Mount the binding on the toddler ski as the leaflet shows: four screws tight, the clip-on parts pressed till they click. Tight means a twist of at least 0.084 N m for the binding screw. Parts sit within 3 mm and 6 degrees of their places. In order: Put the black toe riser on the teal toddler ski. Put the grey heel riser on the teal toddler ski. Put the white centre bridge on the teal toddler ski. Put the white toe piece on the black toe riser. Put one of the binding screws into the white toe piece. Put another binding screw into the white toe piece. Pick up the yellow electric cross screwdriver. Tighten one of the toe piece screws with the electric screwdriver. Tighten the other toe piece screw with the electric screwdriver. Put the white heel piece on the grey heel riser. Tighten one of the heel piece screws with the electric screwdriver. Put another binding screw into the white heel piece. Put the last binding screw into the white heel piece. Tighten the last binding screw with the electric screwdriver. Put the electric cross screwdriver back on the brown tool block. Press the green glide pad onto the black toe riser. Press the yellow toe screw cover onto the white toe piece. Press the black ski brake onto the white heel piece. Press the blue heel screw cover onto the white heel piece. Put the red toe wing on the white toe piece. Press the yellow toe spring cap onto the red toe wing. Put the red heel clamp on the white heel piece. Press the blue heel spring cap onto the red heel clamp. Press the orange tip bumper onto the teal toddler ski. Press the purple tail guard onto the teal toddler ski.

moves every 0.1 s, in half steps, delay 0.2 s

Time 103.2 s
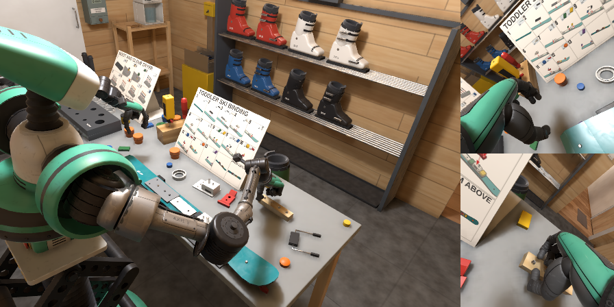C534 R546697476496600496571506570009t517529606i518563607m506544573r490540565l479539559e507642378 L416660535500600499430500429052t515487624i524420625m506420626r490460566l479461559e314610508

R497502502r500500501
R496504505
R496506505
R498506501
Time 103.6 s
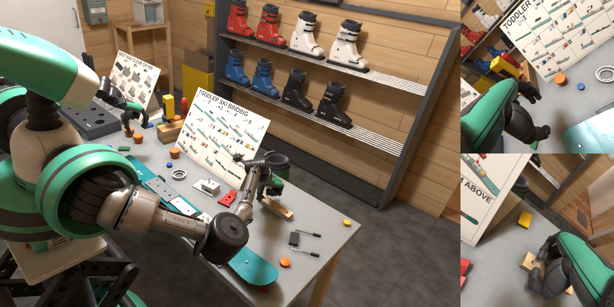C534 R546697476496600496571506570008t517531607i518563608m506543574r490540566l478539559e507642378 L416660535500600499430500429052t515487624i524420625m506420626r490460566l479461559e314610508

R500506500
R500506500
R500504500500498500500
hold
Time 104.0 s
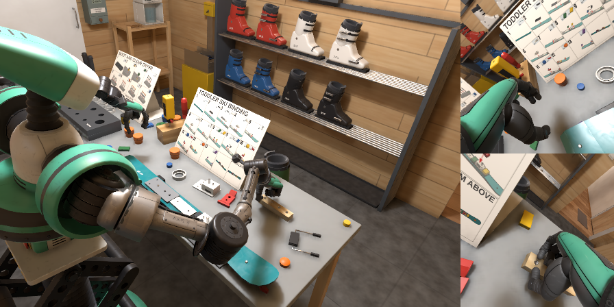C534 R545699476496600496571506570008t517531607i518563608m506543574r490540566l478539559e507643379 L416660535500600499430500429052t515487624i524420625m506420626r490460566l479461559e314610508

R500500500500500500500
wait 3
R499500498
R499502498
Rt500503500i500497500
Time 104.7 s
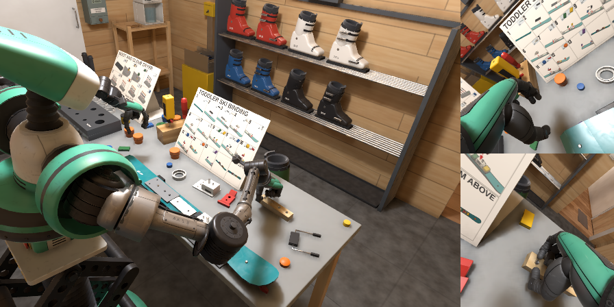C534 R545699476496600496571506570008t517531607i518563608m506543574r490540566l478539559e507643379 L416660535500600499430500429052t515487624i524420625m506420626r490460566l479461559e314610508

Rt501505500i501495500
R500500500i501495500
Rt500503500i501495500
Ri500500499
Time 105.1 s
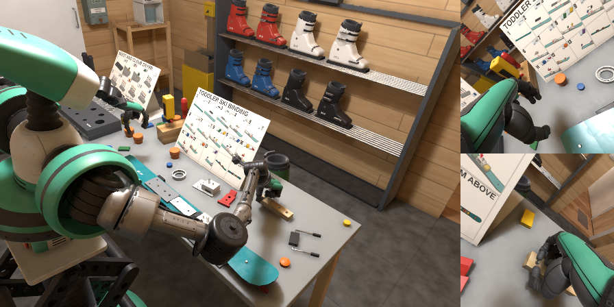C534 R545700476496600496571506570003t518534607i518561608m506543574r490540566l478539559e506643379 L416660535500600499430500429052t515487624i524420625m506420626r490460566l479461559e314610508

hold
Rt500502499
hold
Rt500502500
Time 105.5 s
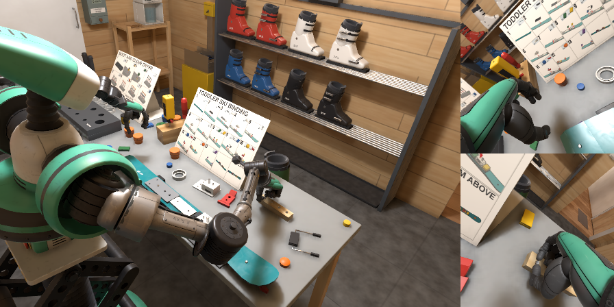C534 R545700476496600496571506570001t518536607i518561608m506544574r490540566l478539559e506643379 L416660535500600499430500429052t515487624i524420625m506420626r490460566l479461559e314610508

Rt500502500
hold
Rt500502500
Rt500502500
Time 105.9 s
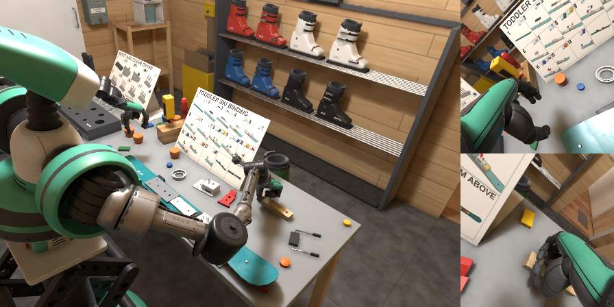C534 R545700476496600496571506570000t518539606i518561608m506544574r490540566l478539559e506643379 L416660535500600499430500429052t515487624i524420625m506420626r490460566l479461559e314610508

Rt500503500
Rt500503500
Rt500499499i500498499m500500499
R500500500t500501498i500496498m500500497r500500497l501501498
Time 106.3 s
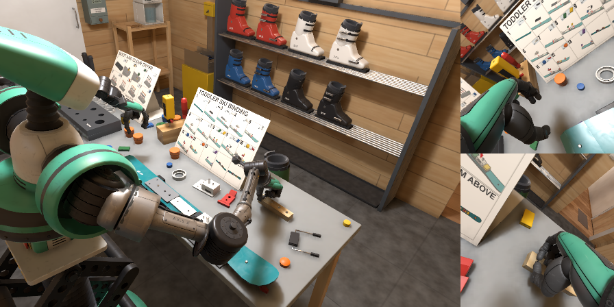C534 R545700476496600496571506570000t518541606i518561608m506544574r490540566l478539559e506643379 L416660535500600499430500429052t515487624i524420625m506420626r490460566l479461559e314610508

R500502500
Rm500500497r500500497l501500497
R499502498m500500497r500500497l500500498
R499504498m500500497r500500497l500500498
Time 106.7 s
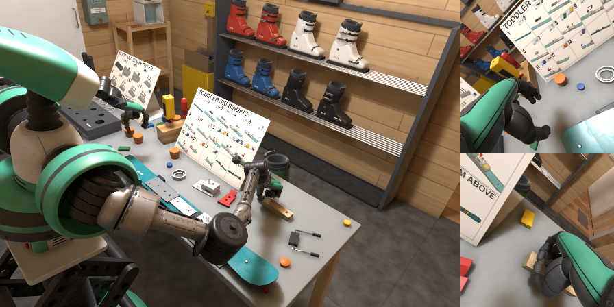C534 R545700476496600496571506570000t518540606i518560607m506544572r490540563l479540557e506643379 L416660535500600499430500429052t515487624i524420625m506420626r490460566l479461559e314610508

Rm500500497r500500497l500500498
Rm500500497r500501497l500501498
Rm500500497l500501498
Rm500500497l500501498
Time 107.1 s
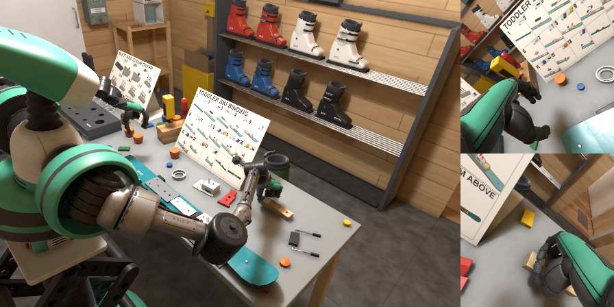C534 R546700476496600496571506570000t517540606i518560607m507544568r490540560l479540555e506643379 L416660535500600499430500429052t515487624i524420625m506420626r490460566l479461559e314610508

Rm500501498r499501499
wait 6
R501498502
hold
R501496502
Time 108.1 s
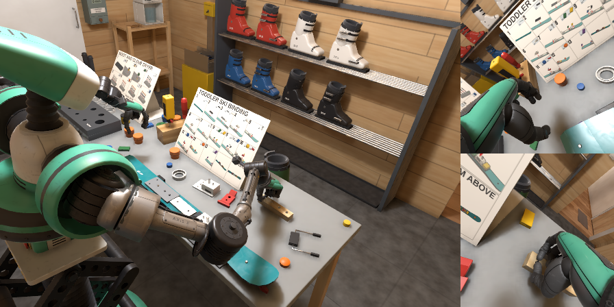C534 R546700476496600496571506570000t517540606i518560607m507545564r490541558l478541552e506643379 L416660535500600499430500429052t515487624i524420625m506420626r490460566l479461559e314610508

R500494500
R500490500
R500488500
R500488500
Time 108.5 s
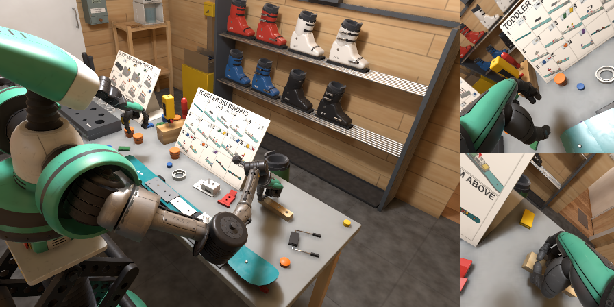C534 R546700476496600496571506570000t517540606i518560607m507545564r490541558l478541552e506643379 L416660535500600499430500429052t515487624i524420625m506420626r490460566l479461559e314610508

R500488500
hold
hold
hold
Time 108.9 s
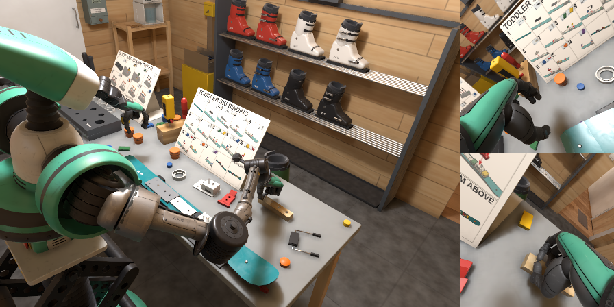C534 R546698477496600496571506570000t517540606i518560607m507545564r490541558l478541552e507642379 L416660535500600499430500429052t515487624i524420625m506420626r490460566l479461559e314610508

R500490500
R502480499
R502472499
R499472498
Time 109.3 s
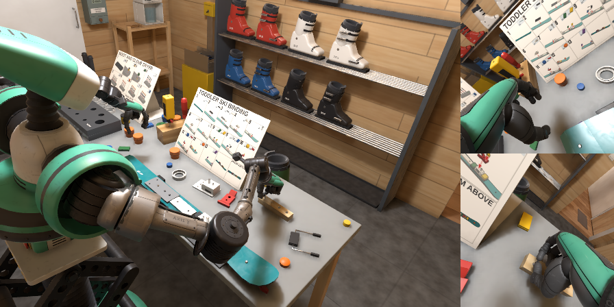C534 R546696477496600496571506570000t517540606i518560607m507545564r490541558l478541552e507642379 L416660535500600499430500429052t515487624i524420625m506420626r490460566l479461559e314610508

R490474488500494500500
R481478477500490500500
R471484466500486500500
R468490461500484500500
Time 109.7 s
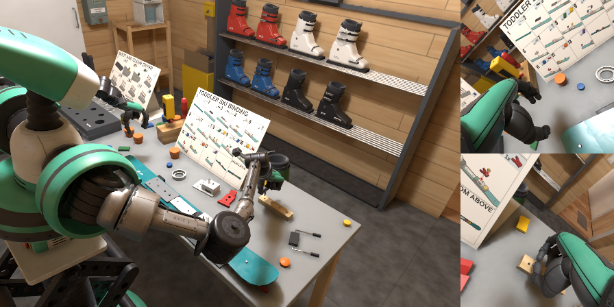C534 R545691475496600496569506572000t517540606i518560607m507545564r490541558l478541552e508640377 L416660535500600499430500429052t515487624i524420625m506420626r490460566l479461559e314610508

R467492459498484501500
R467492459498484501500t501503498i500498499r500501499
R467492459500484500500
R467492459500484500500
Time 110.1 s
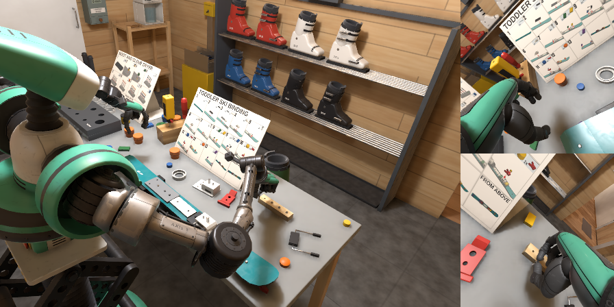C534 R538688467497600495561506579000t517540606i518560607m507545564r490541558l478541552e508639367 L416660535500600499430500429052t515487624i524420625m506420626r490460566l479461559e314610508

R467492459498484501500
R468492461499484503500
R470492460498484501500
R469492458500484500500
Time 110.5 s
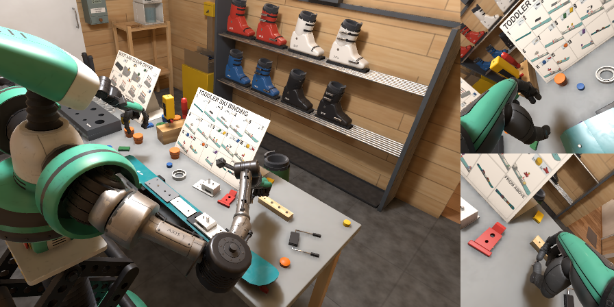C534 R531687458497600495551506586000t518540606i518560607m507545564r490542557l478541552e507636357 L416660535500600499430500429052t515487624i524420625m506420626r490460566l479461559e314610508

R467492459500484500500
R467492459498484501500
R467492459498484501500
R467492459501484502500
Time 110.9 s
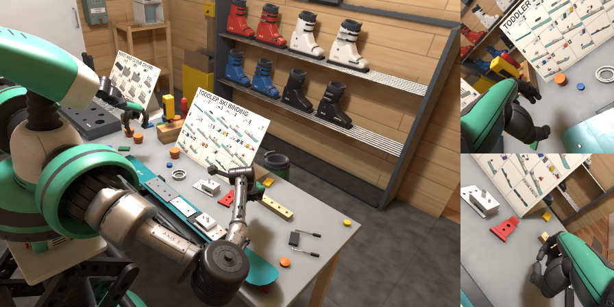C534 R525685450498600494541506591000t518540606i518560607m507545564r490542557l478541552e505631347 L416660535500600499430500429052t515487624i524420625m506420626r490460566l479461559e314610508

R468492461501484502500
R467492459498484501500
R467492459498484501500
R467492459500484500500
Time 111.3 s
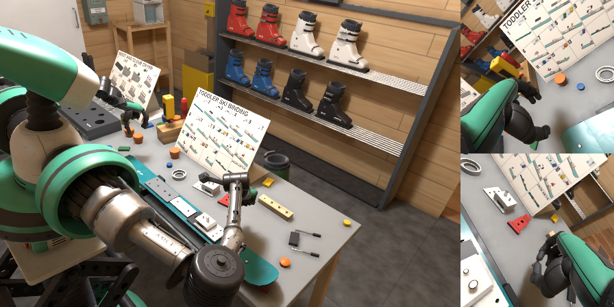C534 R518683441498600494530506595000t518540606i518560607m507545564r490542557l478541552e503624338 L416660535500600499430500429052t515487624i524420625m506420626r490460566l479461559e314610508

R468492461500484500500
R468494461498484501500
R468496461498484501500
R471500466500486500500
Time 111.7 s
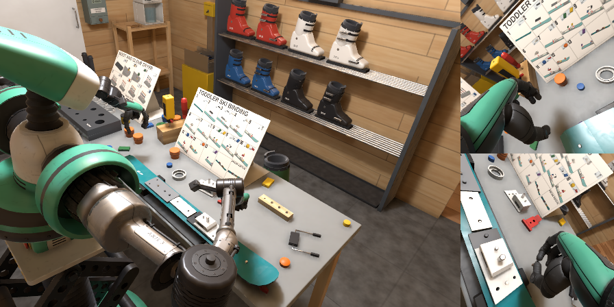C534 R511682433500600494519506598000t518540606i518560607m507545564r490542557l478541552e499615331 L416660535500600499430500429052t515487624i524420625m506420626r490460566l479461559e314610508

R482508479501490502500
R491516489
hold
hold
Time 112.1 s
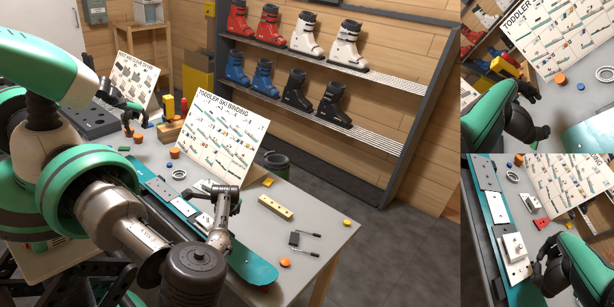C534 R506682427500600494510506599000t518540606i518560607m507545564r490542557l478541552e495608326 L416660535500600499430500429052t515487624i524420625m506420626r490460566l479461559e314610508

R500500500
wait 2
R502504499502500503500
R503508498505500508500
R502510496508500509500
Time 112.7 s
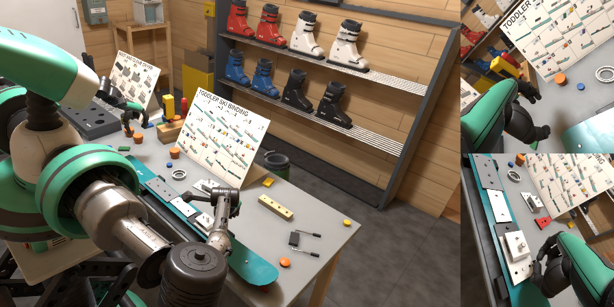C534 R506684427499600494510506599000t518540606i518560607m507545564r490542557l478541552e495608326 L416660535500600499430500429052t515487624i524420625m506420626r490460566l479461559e314610508

R501510497
R499508498
R500506500
R500506500
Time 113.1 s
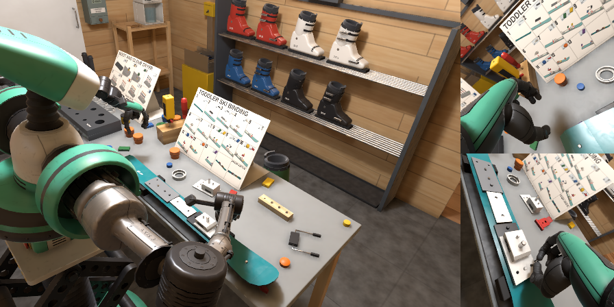C534 R506686426494600498510503599000t518540606i518560607m507545564r490542557l478541552e495607325 L416660535500600499430500429052t515487624i524420625m506420626r490460566l479461559e314610508

R500508500
R500508500
R500506500
R500506500
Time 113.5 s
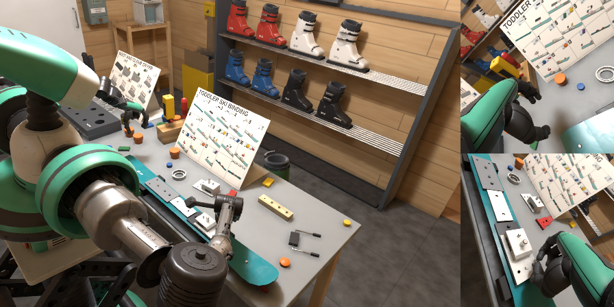C534 R506687426494600498510503600000t518540606i518560607m507545564r490542557l478541552e495608326 L416660535500600499430500429052t515487624i524420625m506420626r490460566l479461559e314610508

R500506500
R500498500
hold
hold
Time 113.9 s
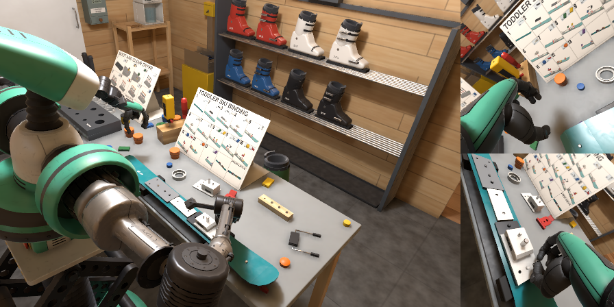C534 R506688427494600498510502600000t518540605i518560607m507545564r490542557l478541552e495609326 L416660535500600499430500429052t515487624i524420625m506420626r490460566l479461559e314610508

hold
hold
hold
R500500500
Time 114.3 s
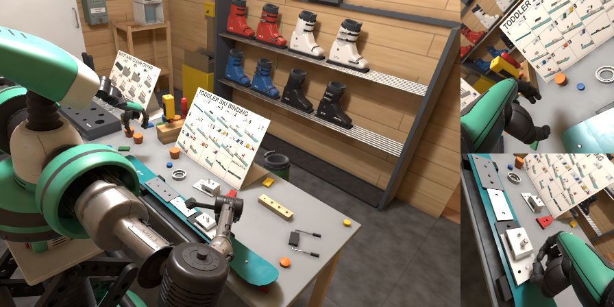C534 R506688426494600498510503599000t518540605i518560607m507545564r490542557l478541552e495608326 L416660535500600499430500429052t515487624i524420625m506420626r490460566l479461559e314610508

hold
R502502499
R500502500
hold
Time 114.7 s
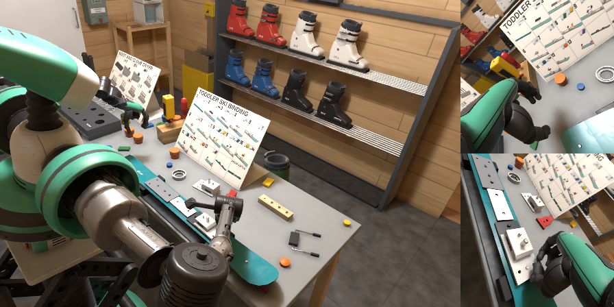C534 R506688426494600498510503599000t518540605i518560607m507545564r490542557l478541552e495608326 L416660535500600499430500429052t515487624i524420625m506420626r490460566l479461559e314610508

R498504501
R500502500
R499502498
hold
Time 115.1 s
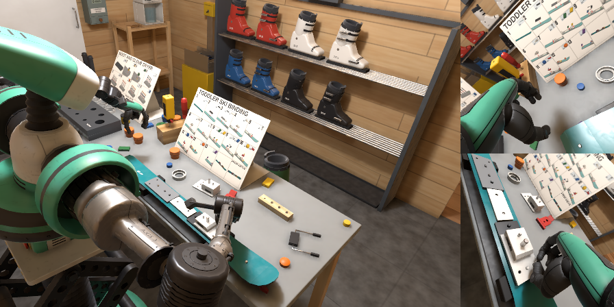C534 R506688427494600498510502600000t518540605i518560607m507545564r490542557l478541552e495609326 L416660535500600499430500429052t515487624i524420625m506420626r490460566l479461559e314610508

R501502497
hold
hold
R502502499
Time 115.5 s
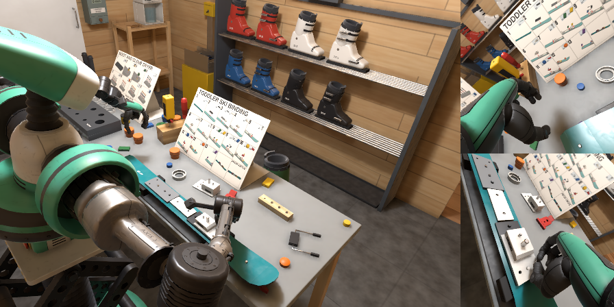C534 R506688427494600498510502600000t518540605i518560607m507545564r490542557l478541552e495609326 L416660535500600499430500429052t515487624i524420625m506420626r490460566l479461559e314610508

hold
hold
hold
R500498500
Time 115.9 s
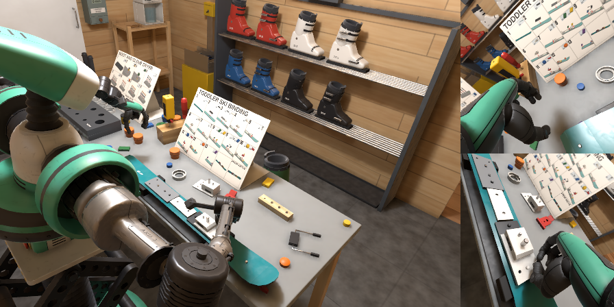C534 R506688426494600498510502600000t518540605i518560606m507545564r490542557l478541552e495608326 L416660535500600499430500429052t515487624i524420625m506420626r490460566l479461559e314610508

R500496500
R500496500
R498496501
R498498501
